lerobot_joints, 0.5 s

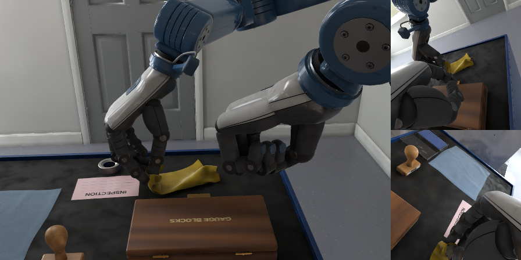R joints 73 7 -79 80 49 -82 67, 782 162 42, -19 5 -98, 98 8 -18, 0, tips 22 62 174, 31 80 178, 5 76 176, -17 74 172, -39 76 155. L joints 18 58 -2 119 85 -86 -22, 588 382 131, -1 1 -100, -57 82 1, 0, tips 47 -111 134, 41 -156 172, 8 -57 90, -14 -54 83, -31 -53 77. Torso joints 467. Camera 702 853 453, -1 -90 -43, -100 3 -2
{"right_j1.pos": 73.3, "right_j2.pos": 7.1, "right_j3.pos": -78.6, "right_j4.pos": 79.6, "right_j5.pos": 48.8, "right_j6.pos": -81.5, "right_j7.pos": 67.1, "right_grip.pos": 0, "right_thumb_x.pos": 22.2, "right_thumb_y.pos": 61.8, "right_thumb_z.pos": 174.1, "right_index_x.pos": 30.6, "right_index_y.pos": 79.8, "right_index_z.pos": 178.5, "right_middle_x.pos": 5.5, "right_middle_y.pos": 76.1, "right_middle_z.pos": 176.2, "right_ring_x.pos": -17.3, "right_ring_y.pos": 73.9, "right_ring_z.pos": 172.2, "right_little_x.pos": -38.7, "right_little_y.pos": 76.1, "right_little_z.pos": 154.9, "left_j1.pos": 18.1, "left_j2.pos": 58.5, "left_j3.pos": -2.2, "left_j4.pos": 119.1, "left_j5.pos": 84.9, "left_j6.pos": -85.6, "left_j7.pos": -22.3, "left_grip.pos": 0, "left_thumb_x.pos": 46.6, "left_thumb_y.pos": -111.2, "left_thumb_z.pos": 133.8, "left_index_x.pos": 40.7, "left_index_y.pos": -156.0, "left_index_z.pos": 172.3, "left_middle_x.pos": 7.5, "left_middle_y.pos": -57.4, "left_middle_z.pos": 90.3, "left_ring_x.pos": -14.2, "left_ring_y.pos": -53.6, "left_ring_z.pos": 83.2, "left_little_x.pos": -30.9, "left_little_y.pos": -53.1, "left_little_z.pos": 77.2, "t1.pos": 467.2}

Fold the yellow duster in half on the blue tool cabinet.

{"right_j1.pos": 73.3, "right_j2.pos": 6.7, "right_j3.pos": -78.5, "right_j4.pos": 78.1, "right_j5.pos": 48.6, "right_j6.pos": -80.8, "right_j7.pos": 66.4, "right_grip.pos": 0, "right_thumb_x.pos": 21.7, "right_thumb_y.pos": 55.7, "right_thumb_z.pos": 175.7, "right_index_x.pos": 29.7, "right_index_y.pos": 78.8, "right_index_z.pos": 177.6, "right_middle_x.pos": 5.8, "right_middle_y.pos": 80.3, "right_middle_z.pos": 177.4, "right_ring_x.pos": -18.3, "right_ring_y.pos": 80.9, "right_ring_z.pos": 173.2, "right_little_x.pos": -39.2, "right_little_y.pos": 83.8, "right_little_z.pos": 154.9, "left_j1.pos": 18.2, "left_j2.pos": 58.5, "left_j3.pos": -2.3, "left_j4.pos": 119.1, "left_j5.pos": 84.9, "left_j6.pos": -85.6, "left_j7.pos": -22.3, "left_grip.pos": 0, "left_thumb_x.pos": 46.5, "left_thumb_y.pos": -111.1, "left_thumb_z.pos": 133.8, "left_index_x.pos": 40.6, "left_index_y.pos": -155.1, "left_index_z.pos": 172.7, "left_middle_x.pos": 7.6, "left_middle_y.pos": -57.4, "left_middle_z.pos": 90.2, "left_ring_x.pos": -13.7, "left_ring_y.pos": -53.9, "left_ring_z.pos": 83.0, "left_little_x.pos": -31.2, "left_little_y.pos": -53.1, "left_little_z.pos": 77.1, "t1.pos": 467.2}
